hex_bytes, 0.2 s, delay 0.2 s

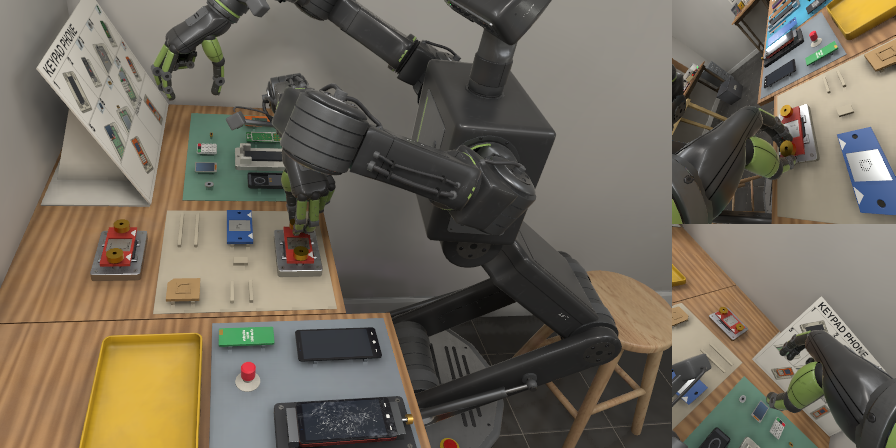R -198 435 927, 0 100 0, -92 0 -39, 62, tips 15 8 124, 24 85 125, 7 85 125, -10 41 66, -21 39 60. L 4 612 808, 1 100 -1, -46 1 89, 18, tips 15 -29 125, 24 -63 125, 6 -61 125, -10 -43 56, -22 -42 51. Camera 656, 7 60 80, 99 -12 0

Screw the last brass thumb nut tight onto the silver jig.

80380680280080080058B8008008008008008008008008008008008008008008008047FD8018008008009528078568017FF7A480180078180180381883180481781C
